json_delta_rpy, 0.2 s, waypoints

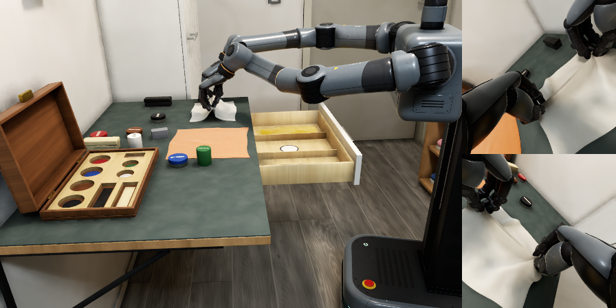R 798 -210 851, 3 1 -100, 90 43 3, 0, tips 16 43 121, 24 57 124, 6 56 124, -13 52 121. L 756 -51 850, 3 1 -100, -100 -9 -3, 0, tips 17 -40 121, 24 -56 124, 6 -56 124, -13 -50 121. Base. Camera 309 1310 1296, 24 -88 -41, -97 -25 -4

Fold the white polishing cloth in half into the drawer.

{"right": {"position": {"x": -3.9, "y": -1.1, "z": 15.4}, "rotation": {"roll": -0.1, "pitch": 1.0, "yaw": 0.0}, "thumb": {"thumb_x": 3.5, "thumb_y": 18.8, "thumb_z": -8.9}, "index": {"index_x": -0.9, "index_y": -14.2, "index_z": -5.4}, "middle": {"middle_x": 0.0, "middle_y": -6.4, "middle_z": -2.9}, "ring": {"ring_x": -0.1, "ring_y": 0.7, "ring_z": 0.0}}, "left": {"position": {"x": -4.4, "y": 0.6, "z": 15.7}, "rotation": {"roll": -0.1, "pitch": 1.0, "yaw": 0.0}, "thumb": {"thumb_x": 2.9, "thumb_y": -19.0, "thumb_z": -8.2}, "index": {"index_x": -1.0, "index_y": 14.0, "index_z": -6.1}, "middle": {"middle_x": 0.0, "middle_y": 7.9, "middle_z": -3.7}, "ring": {"ring_x": -0.2, "ring_y": -0.5, "ring_z": 0.0}}}
